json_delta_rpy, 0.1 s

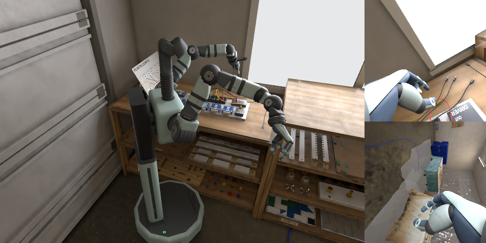R 354 -531 352, -55 -32 -77, 51 -86 0, 11, tips 13 22 104, 13 56 105, 6 37 62, -8 34 55. L 641 335 284, 27 -12 -96, -44 -90 -1, 11, tips 13 -23 104, 13 -56 106, 5 -36 63, -9 -34 55. Base. Camera -161 -1070 996, 21 78 -58, 96 -28 -3

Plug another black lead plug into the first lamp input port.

{"right": {"position": {"x": 0.2, "y": -0.4, "z": -0.2}}, "left": {"position": {"x": 4.0, "y": 1.4, "z": -1.0}, "rotation": {"roll": -0.6, "pitch": -0.4, "yaw": 1.8}}}
